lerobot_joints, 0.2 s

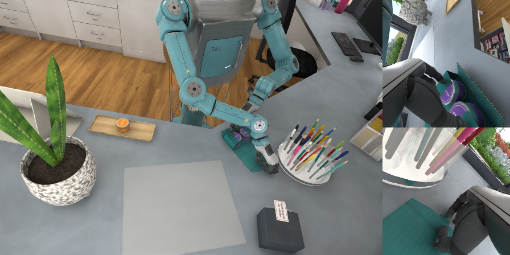R joints 61 8 -77 61 20 -53 59, 612 -24 -3, 6 0 -100, 99 14 6, 9, tips 18 31 106, 17 66 109, 6 43 74. L joints 50 22 -70 105 44 -59 -20, 421 -29 53, 27 2 -96, -5 100 0, 54, tips 15 0 125, 15 -94 125, 6 -44 74. Torso joints 285. Base. Camera 851 -627 773, -54 40 -74, 48 87 12
{"right_j1.pos": 61.4, "right_j2.pos": 8.0, "right_j3.pos": -77.0, "right_j4.pos": 61.1, "right_j5.pos": 19.7, "right_j6.pos": -52.8, "right_j7.pos": 59.4, "right_grip.pos": 9, "right_thumb_x.pos": 17.7, "right_thumb_y.pos": 31.0, "right_thumb_z.pos": 105.7, "right_index_x.pos": 17.1, "right_index_y.pos": 66.0, "right_index_z.pos": 109.3, "right_middle_x.pos": 6.2, "right_middle_y.pos": 43.3, "right_middle_z.pos": 74.3, "left_j1.pos": 50.0, "left_j2.pos": 22.2, "left_j3.pos": -69.9, "left_j4.pos": 105.2, "left_j5.pos": 44.1, "left_j6.pos": -59.0, "left_j7.pos": -20.3, "left_grip.pos": 56, "left_thumb_x.pos": 15.0, "left_thumb_y.pos": 0.2, "left_thumb_z.pos": 124.5, "left_index_x.pos": 15.2, "left_index_y.pos": -94.3, "left_index_z.pos": 125.4, "left_middle_x.pos": 6.4, "left_middle_y.pos": -43.6, "left_middle_z.pos": 74.2, "t1.pos": 284.9, "forward.pos": 0.0, "left.pos": 0.0, "turn_left.pos": 0.0}

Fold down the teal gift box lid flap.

{"right_j1.pos": 59.1, "right_j2.pos": 9.8, "right_j3.pos": -77.3, "right_j4.pos": 65.0, "right_j5.pos": 11.7, "right_j6.pos": -52.0, "right_j7.pos": 65.3, "right_grip.pos": 8, "right_thumb_x.pos": 17.7, "right_thumb_y.pos": 30.0, "right_thumb_z.pos": 106.3, "right_index_x.pos": 17.5, "right_index_y.pos": 62.1, "right_index_z.pos": 108.3, "right_middle_x.pos": 6.1, "right_middle_y.pos": 43.5, "right_middle_z.pos": 73.6, "left_j1.pos": 49.4, "left_j2.pos": 22.4, "left_j3.pos": -70.3, "left_j4.pos": 103.8, "left_j5.pos": 44.5, "left_j6.pos": -57.5, "left_j7.pos": -21.5, "left_grip.pos": 41, "left_thumb_x.pos": 18.1, "left_thumb_y.pos": -4.9, "left_thumb_z.pos": 125.2, "left_index_x.pos": 16.6, "left_index_y.pos": -91.6, "left_index_z.pos": 125.9, "left_middle_x.pos": 6.4, "left_middle_y.pos": -43.6, "left_middle_z.pos": 74.3, "t1.pos": 284.3, "forward.pos": -0.1, "left.pos": -0.1, "turn_left.pos": 0.0}
